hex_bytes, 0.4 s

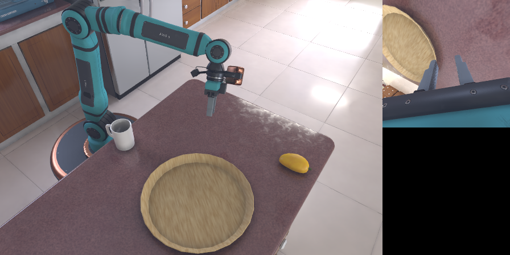R 62 757 842, -12 90 -42, 25 44 86, 34. Camera 901, -1 71 71, 100 2 0

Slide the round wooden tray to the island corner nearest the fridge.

85A6B3B6198774E6CFB11
